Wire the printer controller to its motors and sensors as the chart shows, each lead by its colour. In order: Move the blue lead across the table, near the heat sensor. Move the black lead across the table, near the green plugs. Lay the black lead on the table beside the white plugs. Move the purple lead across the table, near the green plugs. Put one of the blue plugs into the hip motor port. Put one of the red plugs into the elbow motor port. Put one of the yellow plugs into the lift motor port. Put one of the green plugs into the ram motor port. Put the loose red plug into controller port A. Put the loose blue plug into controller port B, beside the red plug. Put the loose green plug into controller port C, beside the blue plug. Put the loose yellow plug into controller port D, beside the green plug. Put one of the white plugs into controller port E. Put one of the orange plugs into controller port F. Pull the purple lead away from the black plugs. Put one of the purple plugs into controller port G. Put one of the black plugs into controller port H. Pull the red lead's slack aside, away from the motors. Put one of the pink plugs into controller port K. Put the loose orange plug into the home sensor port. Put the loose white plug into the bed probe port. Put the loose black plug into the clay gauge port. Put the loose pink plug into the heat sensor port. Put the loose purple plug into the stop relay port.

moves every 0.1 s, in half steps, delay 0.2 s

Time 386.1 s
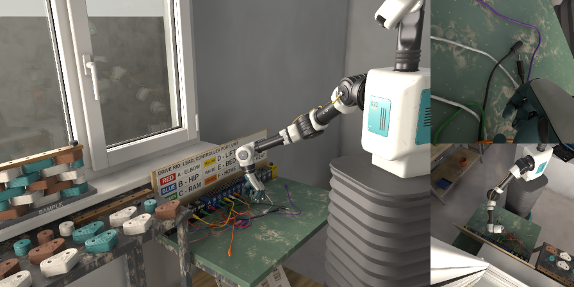C518 R533688609464593500584532456012t517528606i517566608m507544574r490540566l479539559e596602608

R518494455493552475500
R512494464492542478500
R511496473496532483500
R506496479497522487500
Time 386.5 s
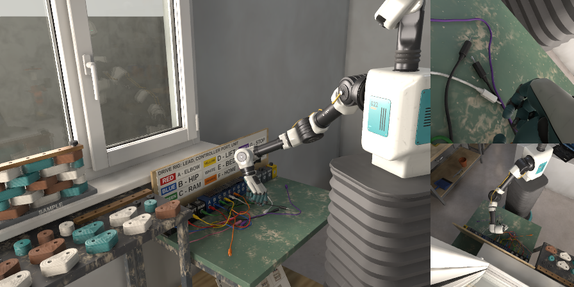C518 R537688601481598504568516428012t517528606i517566608m507544574r490540566l479539559e595605606

R504496486499514493500
R501496494500506497500
hold
R502496499500500500500
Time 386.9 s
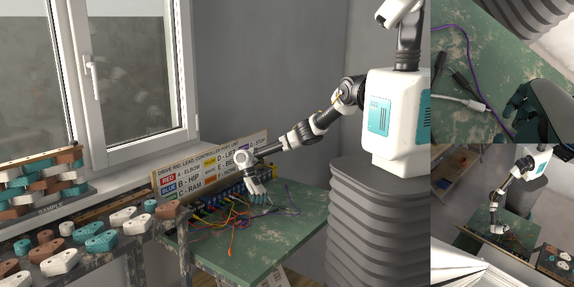C518 R538688598488599505560511421012t517528606i517566608m507544574r490540566l479539559e595606605

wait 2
B501501495
B505503481
B509507462
B513510445
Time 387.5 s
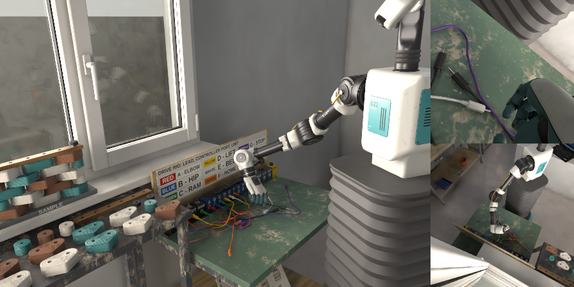C518 R538688599488599505559511420012t517528606i517566608m507544574r490540566l479539559e596606605

B515512437
B515512434
R499498499 B514511440
B511509452
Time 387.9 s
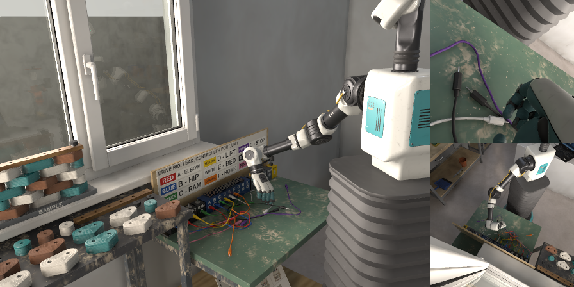C518 R550688607489599507546511412012t517528606i517566608m507544574r490540566l479539559e610606604

B507505470
hold
hold
hold
